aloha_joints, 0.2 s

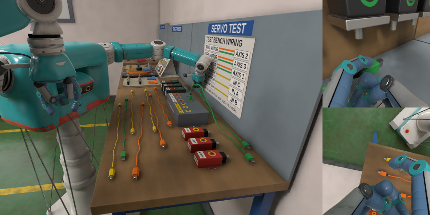R joints 78 76 -42 116 -70 110 153, 377 -303 1086, 0 0 -100, 0 100 0, 0, tips 0 26 78, 32 0 123, 0 32 123, 15 0 92. L joints 74 69 -81 63 66 -101 -7, 478 626 920, -29 59 -75, -89 12 44, 0, tips 0 -26 79, 16 0 126, 0 -21 127, 15 0 93. Torso joints 404. Base. Camera 721 -563 1256, -35 85 -39, 93 38 0
[1.292, 1.203, -1.419, 1.096, 1.160, -1.765, -0.122, 0.00, 0.000, -0.026, 0.079, 0.016, 0.000, 0.126, 0.000, -0.021, 0.127, 0.015, 0.000, 0.093, 1.367, 1.324, -0.735, 2.028, -1.223, 1.927, 2.669, 0.00, 0.000, 0.026, 0.078, 0.032, 0.000, 0.123, 0.000, 0.032, 0.123, 0.015, 0.000, 0.092, 0.404, 0.000, 0.000, 0.000]

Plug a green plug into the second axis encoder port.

[1.310, 1.235, -1.376, 1.135, 1.207, -1.786, -0.115, 0.00, 0.000, -0.023, 0.085, 0.003, 0.000, 0.120, 0.000, -0.006, 0.122, 0.018, 0.000, 0.084, 1.367, 1.324, -0.734, 2.028, -1.223, 1.927, 2.669, 0.00, 0.000, 0.023, 0.084, 0.032, 0.000, 0.123, 0.000, 0.032, 0.123, 0.018, 0.000, 0.084, 0.405, 0.000, 0.000, 0.000]
